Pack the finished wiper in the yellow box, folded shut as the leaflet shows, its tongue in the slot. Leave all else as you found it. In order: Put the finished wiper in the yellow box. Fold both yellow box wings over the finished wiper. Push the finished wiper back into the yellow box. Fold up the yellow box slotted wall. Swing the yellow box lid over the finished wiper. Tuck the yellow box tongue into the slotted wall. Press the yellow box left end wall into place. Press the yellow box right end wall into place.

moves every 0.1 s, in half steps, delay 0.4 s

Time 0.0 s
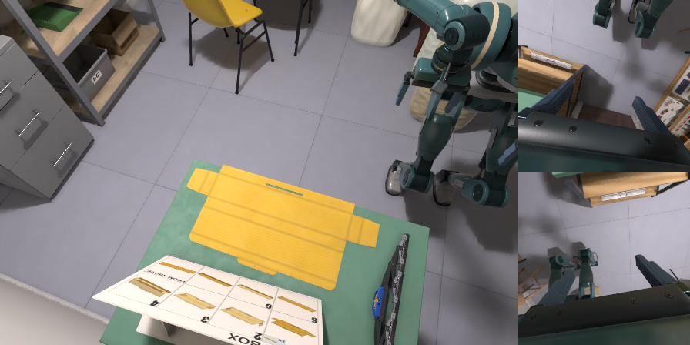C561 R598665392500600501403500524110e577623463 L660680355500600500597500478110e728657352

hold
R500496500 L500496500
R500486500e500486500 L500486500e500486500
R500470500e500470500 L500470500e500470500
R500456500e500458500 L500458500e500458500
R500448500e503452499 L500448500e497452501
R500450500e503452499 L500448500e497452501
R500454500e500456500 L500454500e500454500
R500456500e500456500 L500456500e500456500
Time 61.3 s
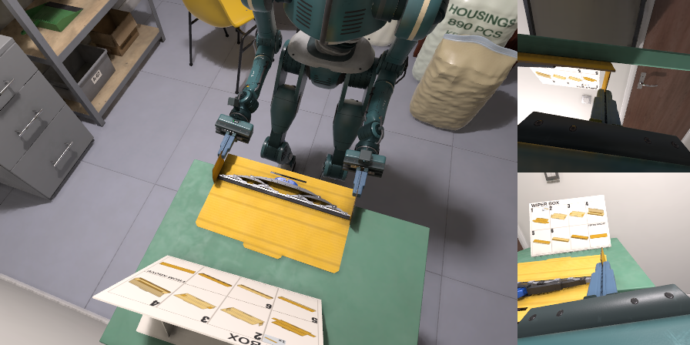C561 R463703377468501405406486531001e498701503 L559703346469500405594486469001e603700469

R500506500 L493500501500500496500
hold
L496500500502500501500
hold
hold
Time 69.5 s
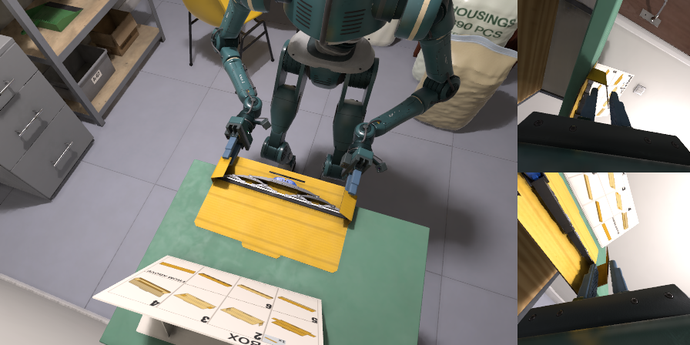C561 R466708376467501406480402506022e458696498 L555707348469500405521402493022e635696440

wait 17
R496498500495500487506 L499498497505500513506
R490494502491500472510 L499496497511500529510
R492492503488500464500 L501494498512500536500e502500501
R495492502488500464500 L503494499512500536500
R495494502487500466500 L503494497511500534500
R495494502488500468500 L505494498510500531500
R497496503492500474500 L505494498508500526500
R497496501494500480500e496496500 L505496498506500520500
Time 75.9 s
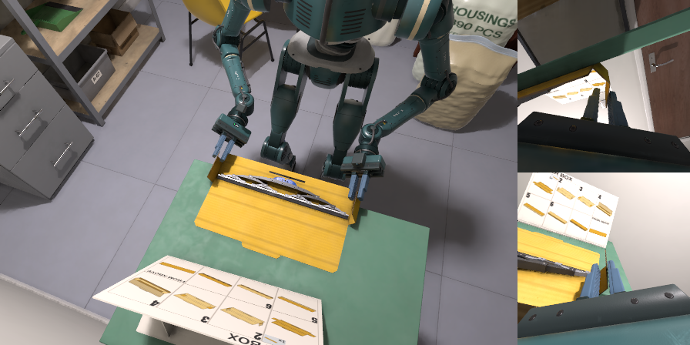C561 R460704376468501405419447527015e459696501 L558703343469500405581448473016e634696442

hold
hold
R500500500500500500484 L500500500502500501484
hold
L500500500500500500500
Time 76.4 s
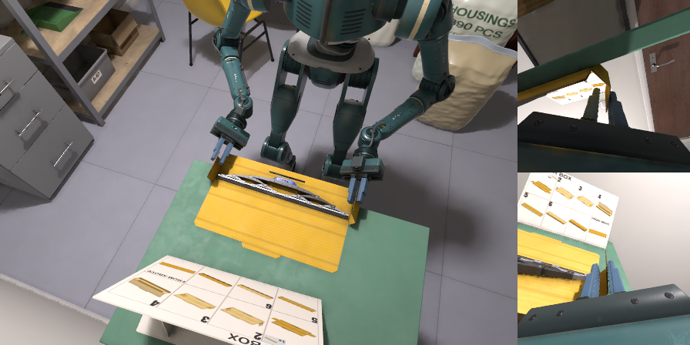C561 R460704374468501405420447527015e459696498 L557703341469500405581448473016e633697440

hold
hold
hold
hold
hold
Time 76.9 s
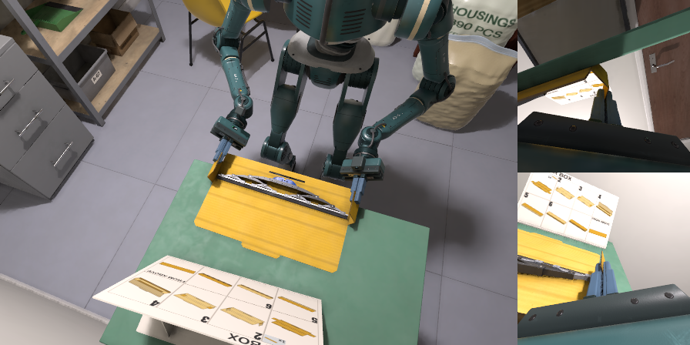C561 R460704374468501405419447527001e459696498 L557703341469501405581448473002e633697440

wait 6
R500502500502500505500 L500502500498500495500
R502502501506500511500 L499502502495500487500e507498490
R502504501509500519500 L497504501494500480500
R503504499508500526500 L497504501491500476500
R503506499511500529500 L497506501491500472500
R503506499512500532500 L497506501490500469500
R503508499512500532500 L497506501488502468500
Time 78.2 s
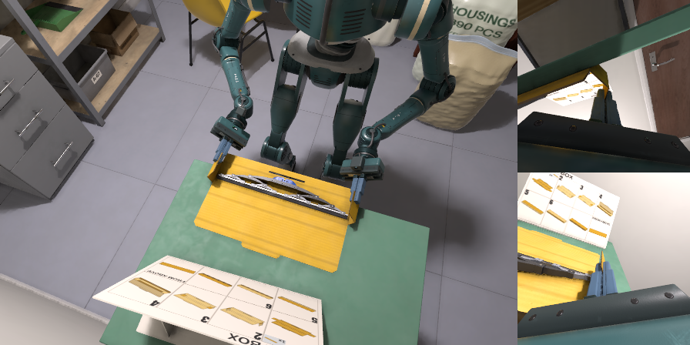C561 R460704374468501405422444526001e459696498 L557704341469501405579444474001e633697440

R501508498510500531500 L498506499488502468500
R501508498512500532500 L498506499488500468500
R503508499512500532500 L497508501488500468500
R502510501511500534500e487494494 L497508501489502466500
R500510500512500532500 L500508500491502467500
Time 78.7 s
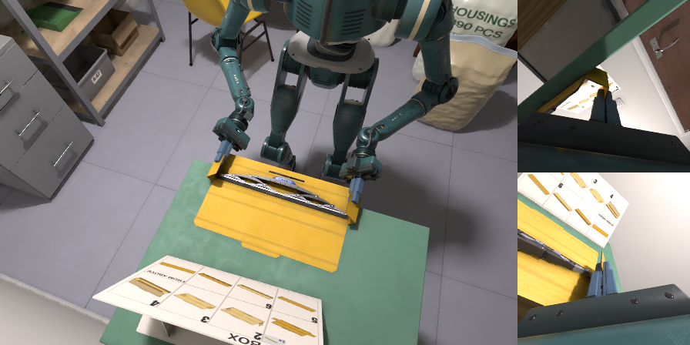C561 R461705373468501405439423520001e457696497 L556705342469501405561424479001e634696438

R500510500512500532500 L500510500490500469500
R498508499512500532500 L500510500488500468500
R500510500511500534500 L502510501488500468500
R497510501512500532500 L502510501491502467500
R497510501510500531500 L503510499490502469500
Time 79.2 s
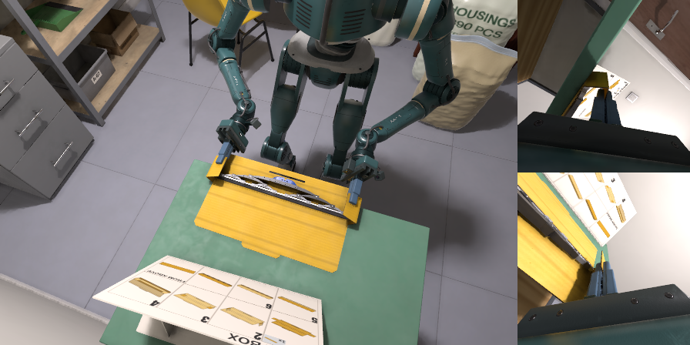C561 R461708373467501405464407511001e455695496 L556707342469501405536407488001e634696436

R497510501510500531500 L500508500490502469500
R498508499509500524500 L502506501492500474500
R498504499506500516500 L502504501495500482500
R498502499503500508500 L503504499e507494490
L501502498499502497500
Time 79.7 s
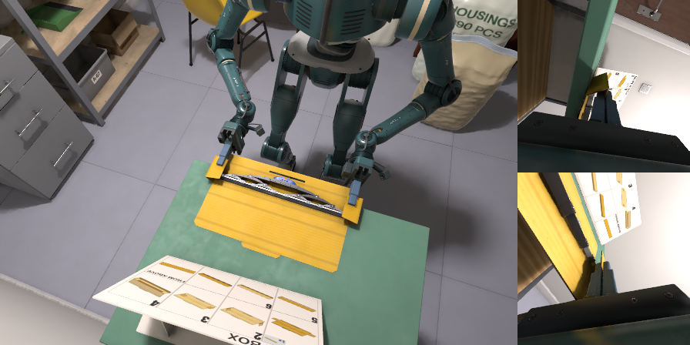C561 R461710373467501405493400502001e454695495 L556710342469500405508400497001e635695434

hold
hold
R500498500 L499498502
R503496499 L497496501
R505496498 L495494502
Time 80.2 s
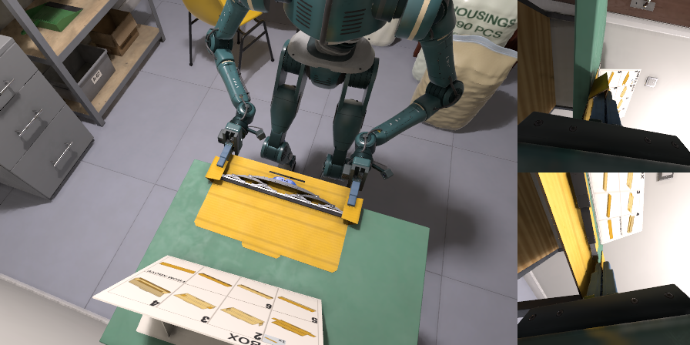C561 R461711373467501405506400497001e453694494 L556711342469500405494400502001e636694433

R507494499 L492494503501502503500
R508494497498500499500 L489494504
R511494496499500497500 L489494504
R511494496499500497500 L489494504
R511496496 L489496506501500503500
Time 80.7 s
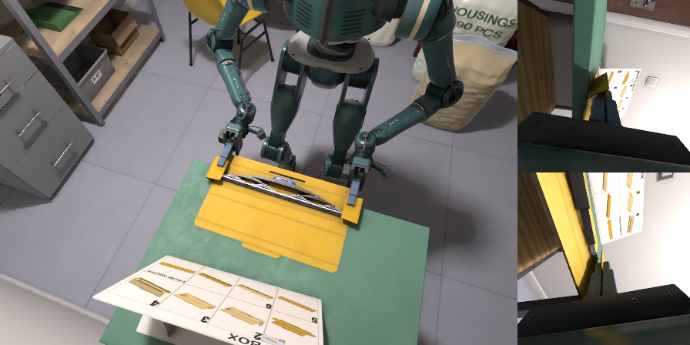C561 R461711373467501405506400497001e454695494 L556710342469500405494400502001e635695433

R511496496498500499500 L487496505
R511498494 L487498505
R513500495499500497500 L488500503
R512500497 L488500503501502503500
R512502497 L488502503
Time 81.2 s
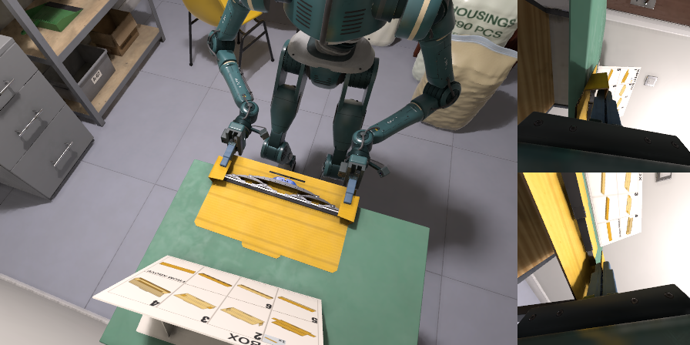C561 R464709372467501405504400498001e455695494 L553709343469500405496400501001e633696433

R513504495499500497500 L487502505
R513504495 L489504506502500501500
R511504496 L489504504
R507504499 L492504503
R505504498 L495504502499502502500
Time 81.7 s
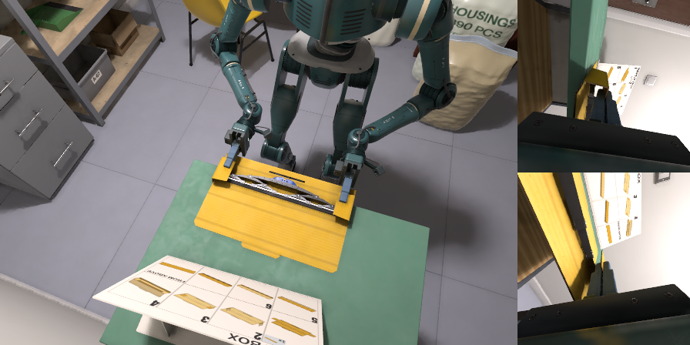C561 R467709371467500406503400498001e457697492 L550709344469500405498400501001e631697433

hold
R503502499 L497504501502500501500
hold
hold
L497502501
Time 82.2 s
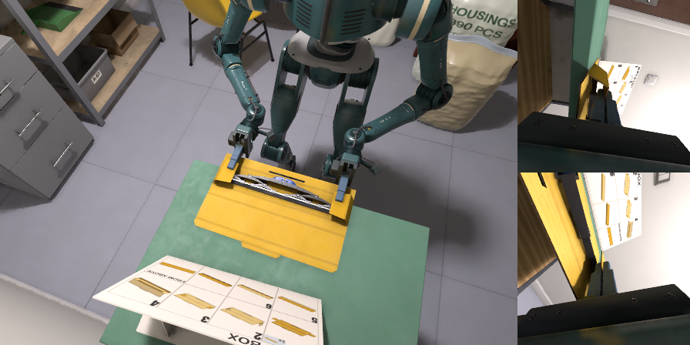C561 R469710371467500405502400499001e459698491 L548709344469500405499400501001e629698434

R500500500
R497498501
R495496502 L495504502
R495496502 L495504502
R495498502 L495504502
R495498502
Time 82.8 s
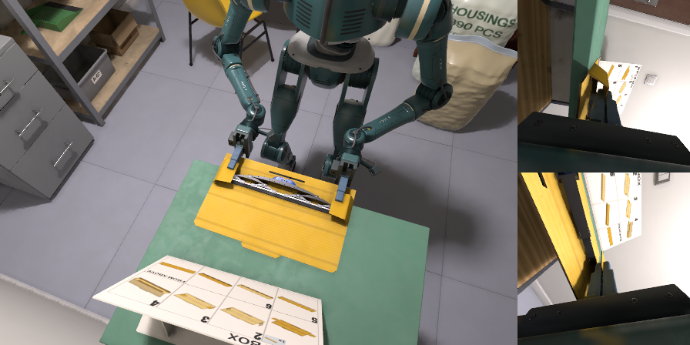C561 R469710370467500406502400499001e459698491 L547709344469500405499400500001e629698434

L497504501
L497504501
R500500500
hold
hold
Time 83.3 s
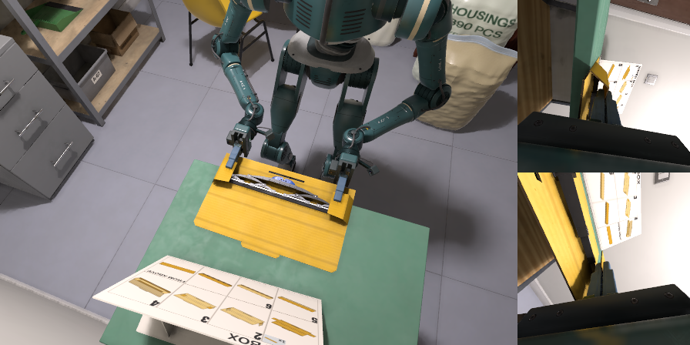C561 R468709371467500406502400499001e458697492 L546710345469500405499400500001e628698434

hold
R500500500501500503500 L499504502499500497500
R497502501503500508500 L497506501499500493500
R495502502503500508500 L497508501498500490500
R496500500502500505500 L497508501
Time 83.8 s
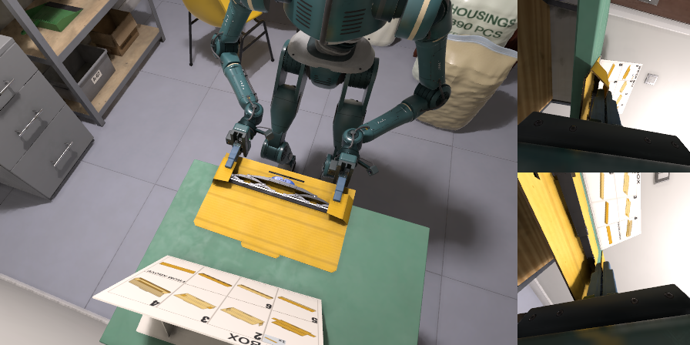C561 R467709371467500405502400499001e458697492 L546710345469500405499400500001e628698434

R497500501
hold
R503500499 L503502499
R505500498 L505498498
R508502497 L508496497
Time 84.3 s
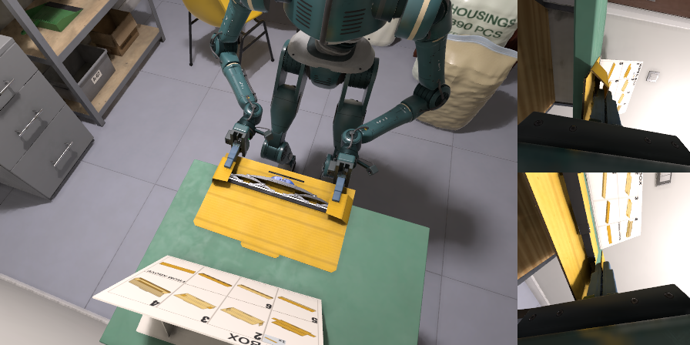C561 R467709371467500406507400498001e457697492 L546711345469500405494400502001e627698434

R510502498 L510494498
R510504498 L511494496
R511506496 L511494496
R509506495 L511496496
R508506497 L510496498
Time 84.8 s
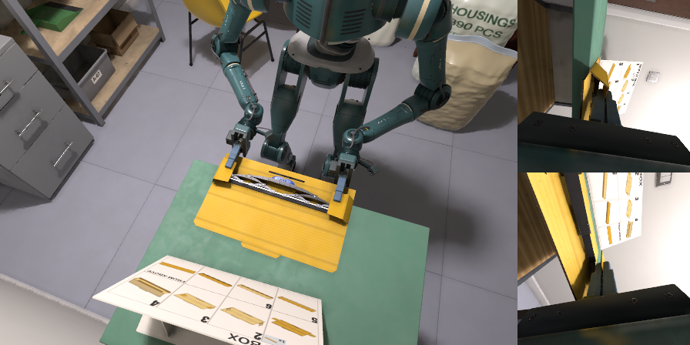C561 R468710371467500406507400497001e458697492 L547710345469500405494400502001e628698434

R505506498 L508498497
R505506498 L505498498
R505506498 L503500497
hold
R503504499 L503500499
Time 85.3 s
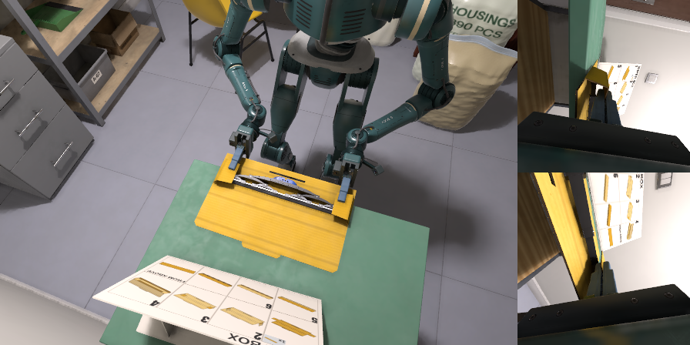C561 R470711370467500405507400498001e460698491 L549709344469500405494400502001e630697434

hold
hold
hold
R497502501502500505500 L500502500498500495500
R495502502504500511500 L500502500497500488500
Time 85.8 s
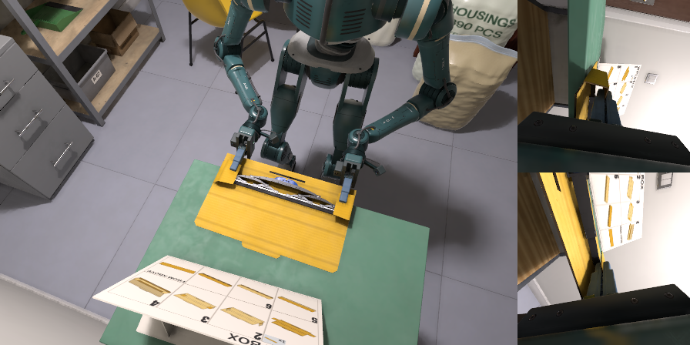C561 R471711370467500406507400498001e460698491 L550709344469500405494400502001e631697433

R492500503507500514500 L503504499496500485500
R487498505506500516500 L503504499495500487500
R484498506505500518500e479492502 L503504499496500485500
R485500504507500519500 L503504499495500482500
R485502504506500516500 L503504499495500482500
R485502504505500513500 L503504497495502482500
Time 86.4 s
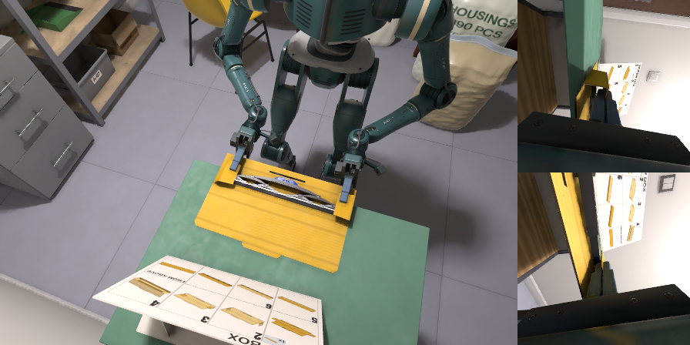C561 R470711370467500406513401495001e460698491 L551709344469500405488401504001e632697433

R485502504504500511500 L503504497496502485500
R488502503505500509500 L502502501499500488500
R493500501506500505500 L500500500503500493500
R496498498509500500500 L499498497509500495500
R497494497513500495500 L500494496513500495500
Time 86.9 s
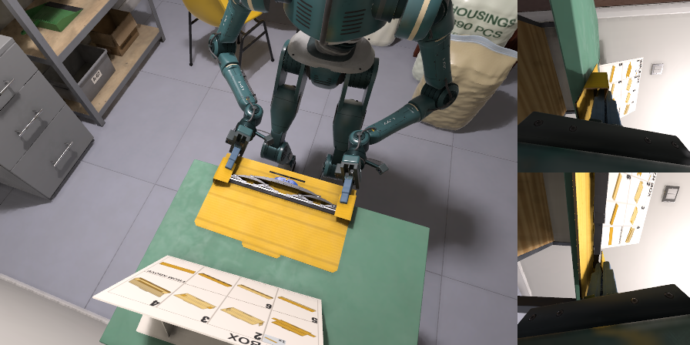C561 R467711372467500406528405490001e456696491 L551710343469500405473404509001e633696432

R498492495519500491500 L498492495520500494500
R497488492525500489500 L497488492527500490500
R498488490529500489500 L497488492529500489500
R498488490531500490500 L498488490531500490500
R496490489533500491500 L496490489534500489500
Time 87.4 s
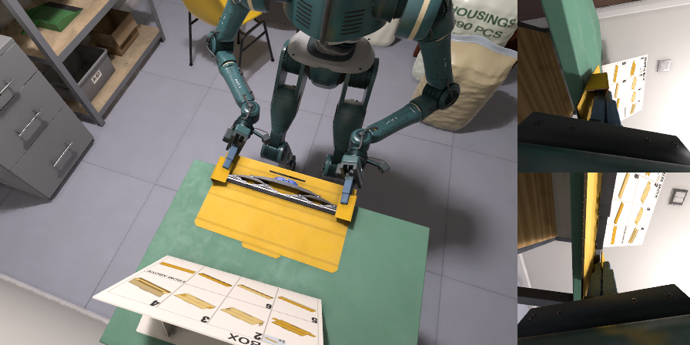C561 R465710372467506406531406483001e454695492 L551710343469506405467406505001e633696432

R496492489534500489500 L496492489534500489500
R496492489532500488500 L496492489534500489500
R497492488532500488500 L496494489534500489500
R497494488532500488500 L494494489534500489500
R497494488532500488500 L495494487534500489500
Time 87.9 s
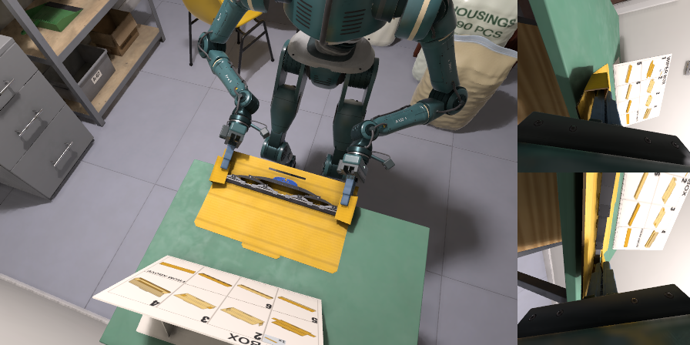C561 R464707369469533411522411459001e447692485 L551707340470533410459411481001e635692422

R497494488534500489500 L495494487534500489500
R496496485534500489500 L496496485532500488500
R496498485529500489500 L495498487529500489500
R498498490519500493500 L497498492519500493500
R499500497 L499500497508500497500
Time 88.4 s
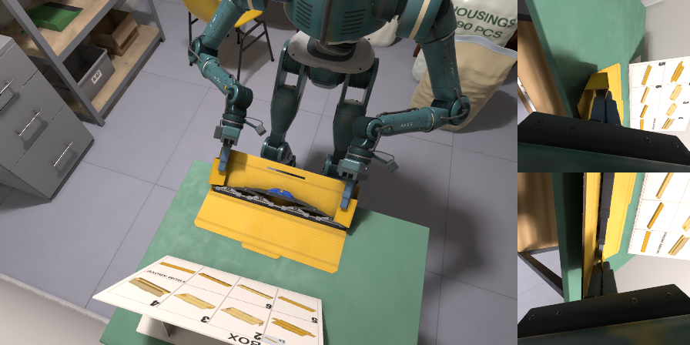C561 R463705366474560424514425436001e441688472 L550704337475560424451424457001e631689408

hold
hold
hold
hold
hold
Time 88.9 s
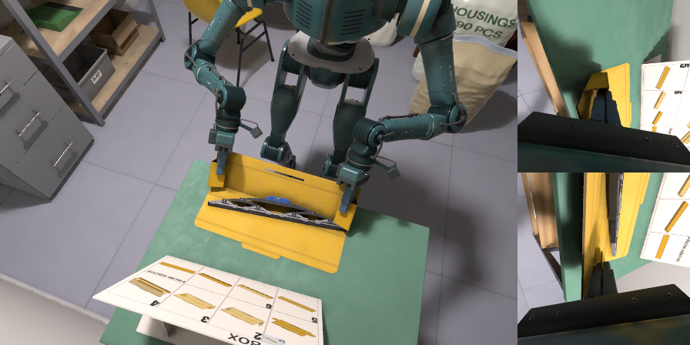C561 R462704364478576438510439422001e441685461 L549703335479575438446438443001e625686400

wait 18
R499500497503502497500 L499500497504498500500
R500498496508506493500 L498498495510494502500
R499498493509510489500 L496498494514490502500
R498498490509510489500 L496498494516490503500
R495500491509510489500 L497500492514490502500
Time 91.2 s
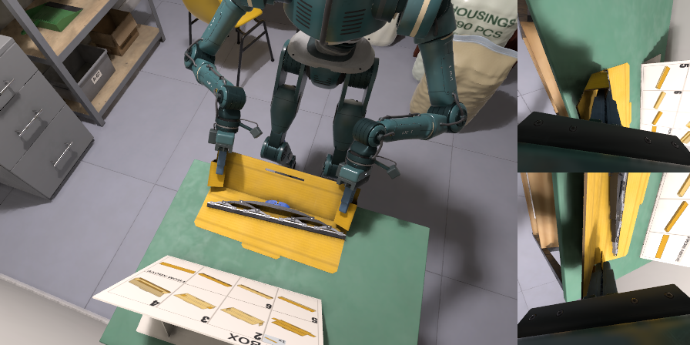C561 R462704364478575438510438422001e441685462 L549703335479575437446438443001e625686400

R495500491511510490500 L497500492515490500500
R497500492510510492500 L498500490515492500500
R498498490510510492500 L498498490515492500500
R497498492510510492500 L498498490515490500500
R497500492510510492500 L497500492515490500500
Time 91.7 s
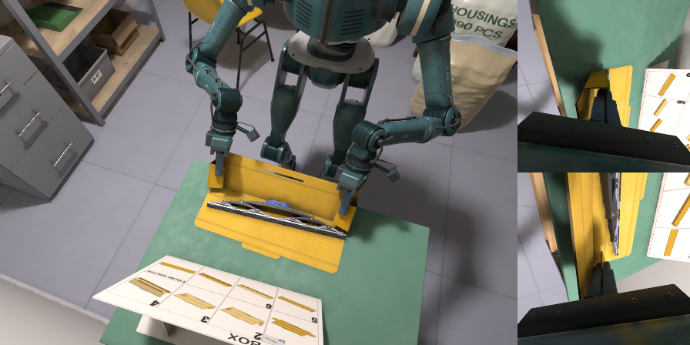C561 R462703362481582446498445417001e443685456 L548703333482582445453444432001e620686397

R497502492510510492500 L497502492513490500500
R498500490510510492500 L497500492513490500500
R498500490512510492500 L497500492513490500500
R497500492512508492500 L497500492513490500500
R497500492511508494500 L495502491513490500500
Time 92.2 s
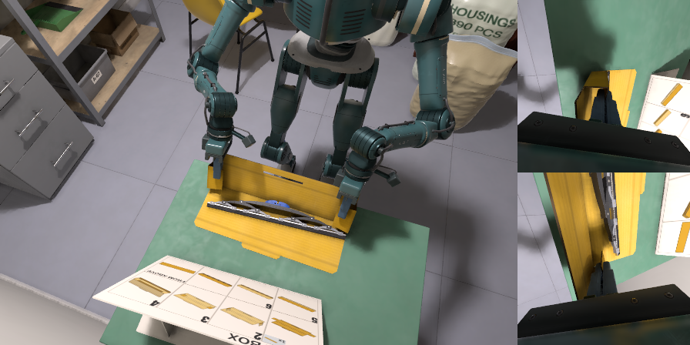C561 R461703360484588456486454412001e445684450 L547702331485588455459454421001e614684393

R497500492509510495500 L497502492512492499500
R498500495504510495500 L498502495509492500500
R499500497503506497500 L500502496504494500500
hold
hold
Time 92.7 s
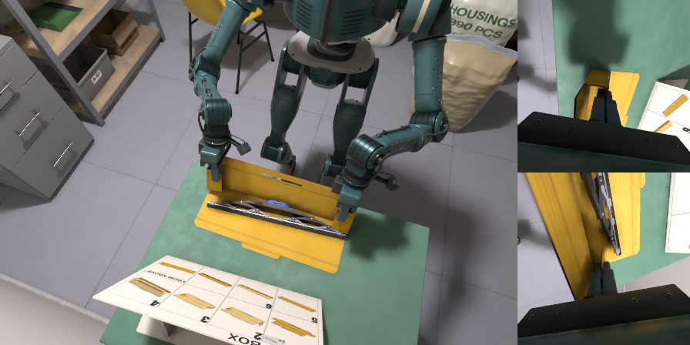C561 R461703358488593466476464410001e448682443 L546702329489593465467464413001e608682389

R500500500495502502500 L502502501495498502500
R499498502488504503500 L501500503489496506500
R499498506480504506500 L502500505481496507500
R501498507474502508500 L503500508476498509500
R504500511471500511500 L504502511472500509500
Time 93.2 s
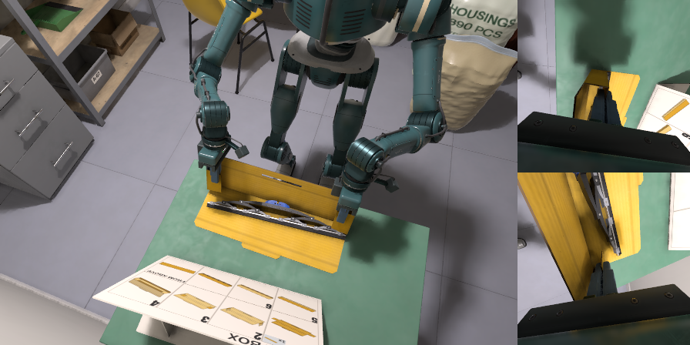C561 R461703357489594468472466410001e449681441 L546702328489594467469466411001e606681388

R504500511471500511500 L504502511469500510500
R504502511471500511500 L504502511469500510500
R504502511468500512500 L504502511469500510500
R503504512468500512500 L503504512469500510500
R501504512469500510500 L505504513469500510500
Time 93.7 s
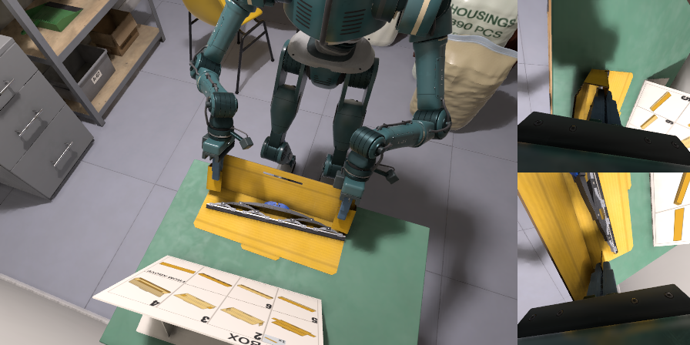C561 R461702359482584449473446420001e447686450 L547702330483584449475446420001e613686394

R502506510469500510500 L504506511469500510500
R505506509468500512500 L504506511469500510500
R504508511470500513500 L504508511469500510500
R502508510471502511500 L504508511469500510500
R502508510469502510500 L503508508469500510500
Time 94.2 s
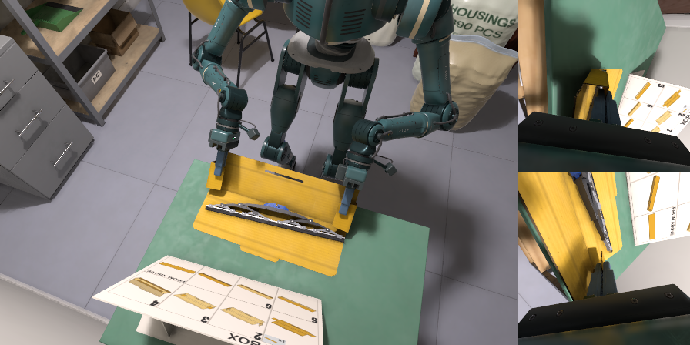C561 R462703362475564427479423439001e446690466 L548702333476564427481423439001e623691406

R503510508468502512500 L503508508469500510500
R501510507468500512500 L503510508469498510500
R501510507468500512500 L503510508469498510500
R502510505471502511500 L504510506469500510500
R502510505473502510500 L504510506472500509500
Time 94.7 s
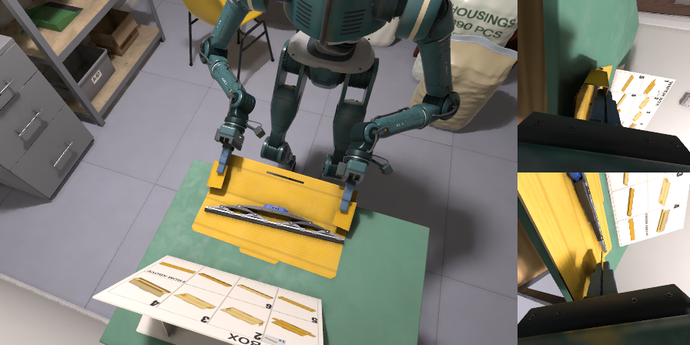C561 R463705365470538413487408464001e449694480 L549704336471538412489407464001e629694419

R500508504476502509500e560518523 L502508505477498507500
R500508504481502507500 L500508504480498504500
R501508503486502507500 L502508501485500504500
R501506503489502504500 L500506500489500504500
hold
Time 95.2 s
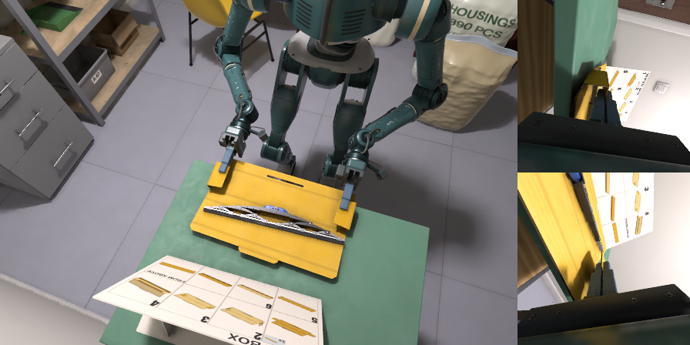C561 R463708366468511406496401490001e461699490 L549707337469511406498401489001e627699435

hold
hold
hold
R498500499500500500515
R498500499500500500511
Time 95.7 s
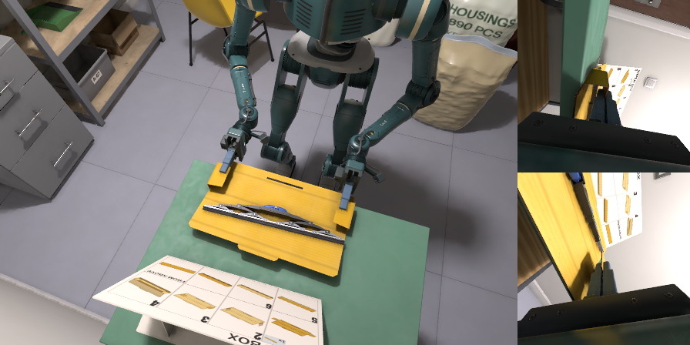C561 R464709367468500405500400500001e468701492 L549708338468500405501400500001e623701440

hold
R501500503
R504498511
R507500519
R509500524
R510502527
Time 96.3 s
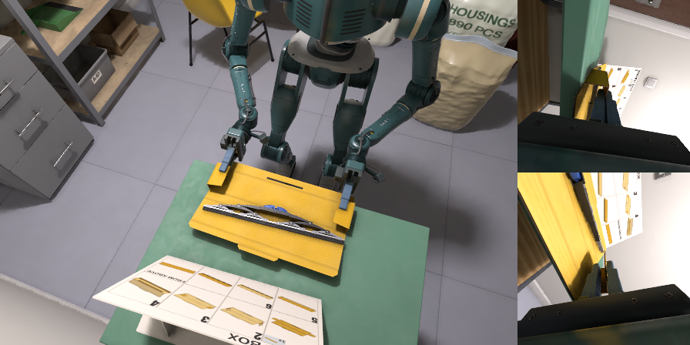C561 R464709367468501405500400500012e468701492 L549708338468500405501400499001e623701440

R510500527
R509500524
R505500513
hold
hold
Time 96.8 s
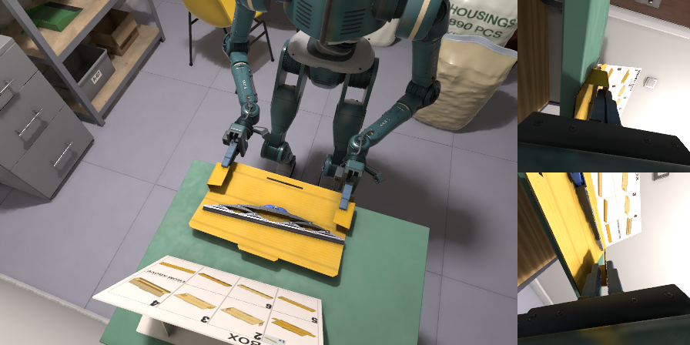C561 R465709371468501405500400500012e468700497 L549708338468500405501400499001e623701440

hold
hold
hold
Re475496493
Re444486483
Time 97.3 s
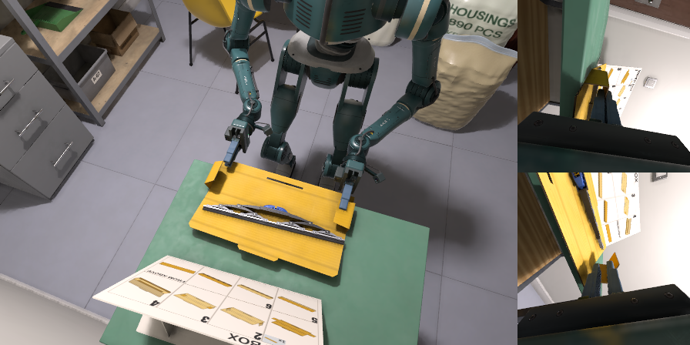C561 R466709375468501405500400499012e468699500 L549708338468500405501400499001e623701440

Re427478473
Re428474469
Re433474465
R500500500e438472463
Re442470458
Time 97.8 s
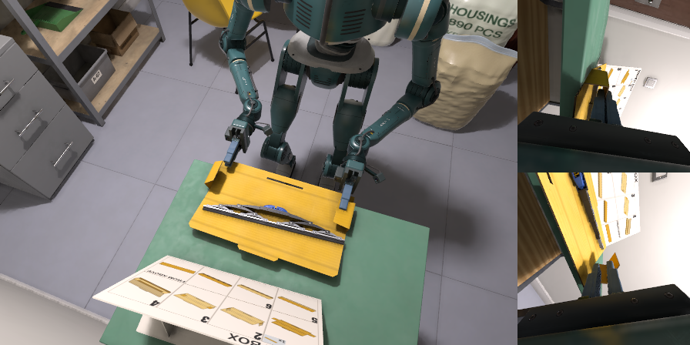C561 R466709374468501405500400500012e463698498 L549708338468500405501400499001e623701440

Re449470459
Re457472460
hold
hold
hold
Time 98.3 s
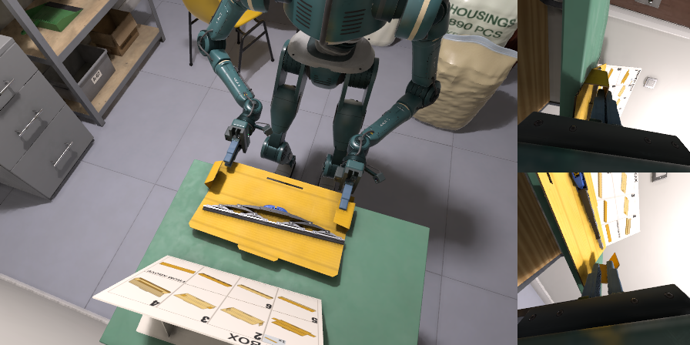C561 R466709375468500405500400500012e446691489 L549708338468500405501400499001e623701440

R500500500
hold
R502498501503500499500
R505494503512500497500
R511492505520500496500
R514488502522500495500
R517486497522500495500
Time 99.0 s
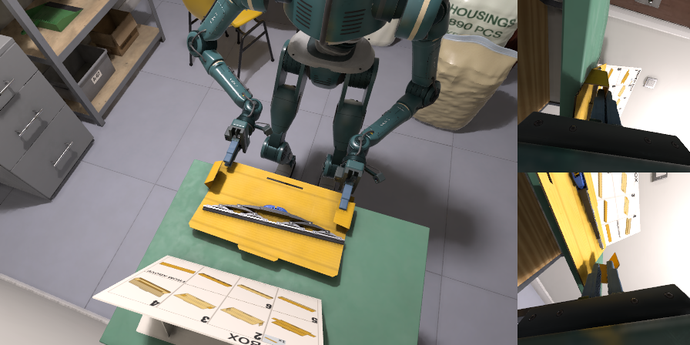C561 R466709375468501405500400499012e440687484 L549708338468500405501400499001e623701440

R521484492523498493500
R525486489523498493500e496498470
R525484483523500493500
R527486479522500495500
R528486478520498494500
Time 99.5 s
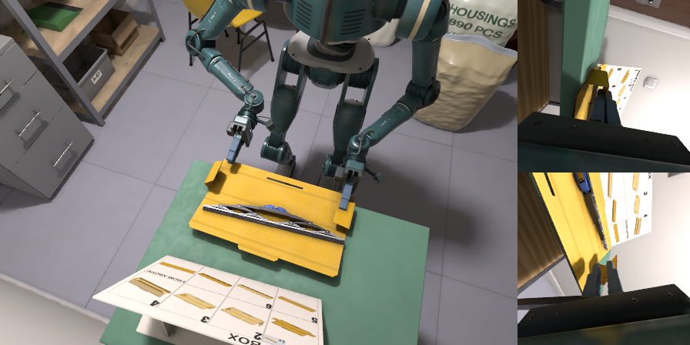C561 R469706375468517407496401484012e439686483 L549708338468500405501400499001e623701440

R529486476521498492500
R529486471523500493500
R530488468523500493540
R530490468522498495540
R530488468522498495540
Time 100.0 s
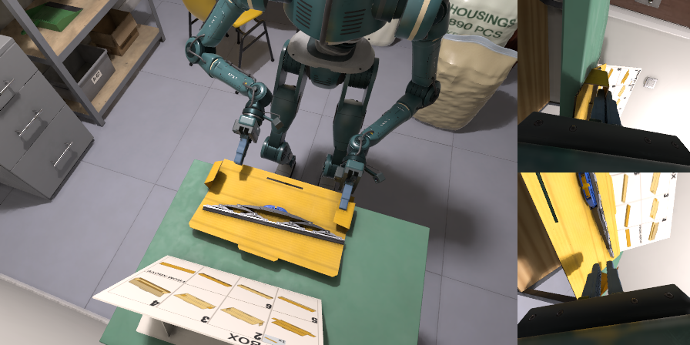C561 R476703371470537412490407464012e440687473 L549708338468500405501400499001e623701440

R529490465523500493540
R529490465523500493540
R530492463523498493500
R528494462522498495500
R528496462522498495500
